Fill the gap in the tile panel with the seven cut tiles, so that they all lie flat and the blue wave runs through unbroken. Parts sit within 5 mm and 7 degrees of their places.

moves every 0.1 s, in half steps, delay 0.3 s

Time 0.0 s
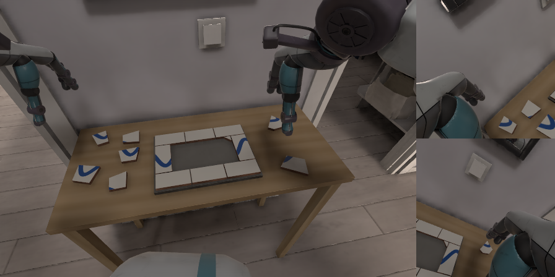C546 R537569349500600499504501600119t521487652i530630654m506630655e617540244 L403573363500600500497500400119t521514652i530370654m506370654e307581325

hold
R500502500
Re500498500 L500502500e496496495
Re501492498 Le495492489
Re501488498 Le494490485
R500502500e501486498 Le492486481
Re501486498 Le489484478
Re501484498 Le489482476
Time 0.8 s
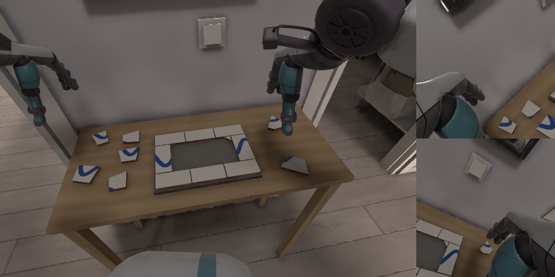C546 R537569349500600499504501600119t521487652i530630654m506630655e617538243 L403573363500600500497500400119t521514652i530370654m506370654e307580324

Re501482498 Le491482476
Re501480496 L500502500e490480474
Re501478496 Le488478474
Re501478496 Le489476476
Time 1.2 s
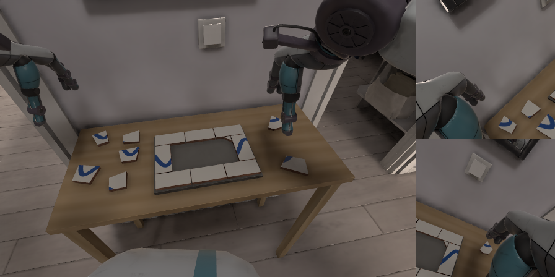C546 R537569349500600499504501600119t521487652i530630654m506630655e618534243 L403573363500600500497500400119t521514652i530370654m506370654e305576319

R500500500e501480496 L500500500e491478478
Re501482498 L500498500e492480479
Re501482498 Le493482483
R500500500e499486498 Le494486487
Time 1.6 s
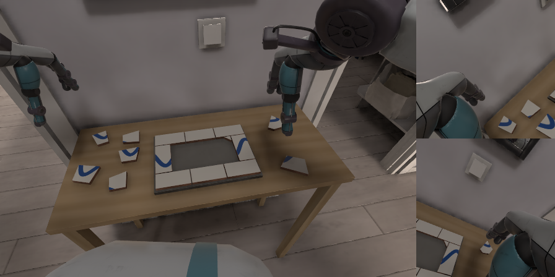C546 R537569349500600499504501600119t521487652i530630654m506630655e618529242 L403573363500600500497500400119t521514652i530370654m506370654e303571314

R500496500e499488498 L500498500e497490490
Re499494498 Le498494494
hold
R500500500
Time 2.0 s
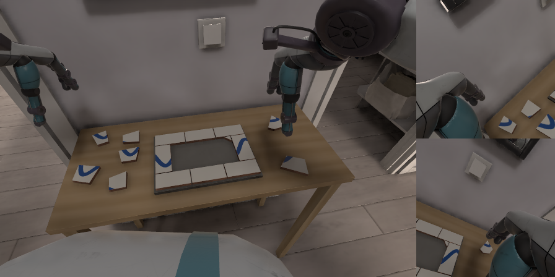C546 R537569349500600499504501600119t521487652i530630654m506630655e618526241 L403573363500600500497500400119t521514652i530370654m506370654e301568311

hold
hold
R502502506500502500500t500501500i500499500m500499500
R506510513502504499500t500504501i500496501m500496500
R511524530502510499500t500507501i500493501m500492500
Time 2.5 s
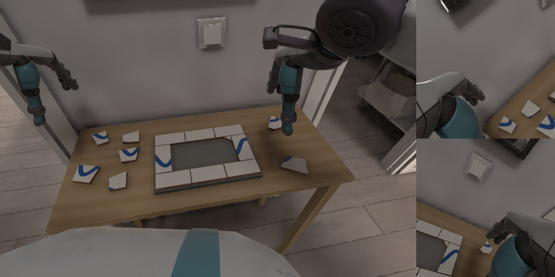C546 R537569349500600499504501600119t521487652i530630654m506630655e618526241 L403573363500600500497500400119t521514652i530370654m506370654e301567311

R519540549500518500500t500509501i500491501m500490500
R523550562500522500500t500511500i500490500m500489500
R525556570501526502500t500511500i500490500m500489500
R528560575502526501500t500511500i500490500m500489500
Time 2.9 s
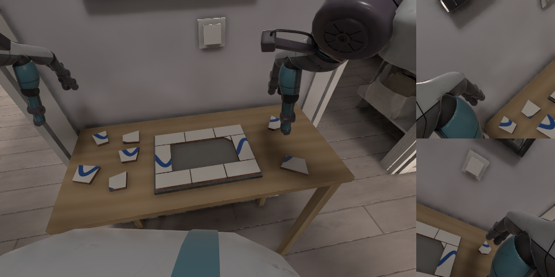C546 R539573353500600500510500600111t522492653i530623655m506624654e616511245 L404572363500600500497500400119t521514652i530370654m506370654e301567311

R531564576502526499500t500510500i500490500m500489500
R531564576502528499500t500506500i500496500m500495500
R530562579502528499500t500504500i500497500m500495500
R530562579502528499500t500501500m500499500
